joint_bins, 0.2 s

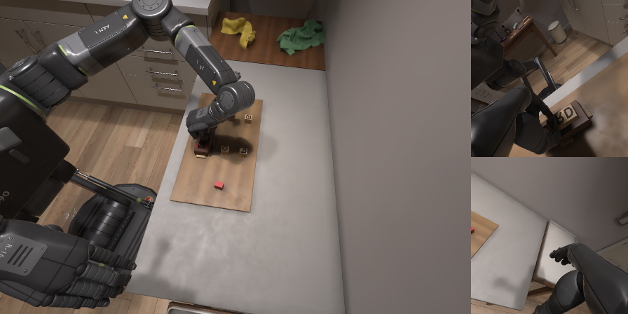R joints 132 32 -84 119 -92 95 -93, 421 -62 251, 0 0 -100, 100 0 0, 96, tips 15 -12 123, 21 106 124, 4 106 125, -13 107 122, -28 104 102. L joints 122 53 -124 89 -52 104 40, 415 337 53, -1 -1 -100, 98 17 -1, 12, tips 15 -27 124, 15 -64 125, 6 -45 63, -10 -43 56, -22 -42 51. Torso joints 180. Camera 636 -21 638, -14 46 -87, 95 32 2

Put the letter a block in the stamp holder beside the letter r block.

128 128 128 128 128 128 128 255 128 128 128 128 128 128 128 128 128 128 128 128 128 128 128 131 128 129 128 129 132 128 40 128 131 128 128 126 128 128 128 128 128 128 128 128 128 128 128
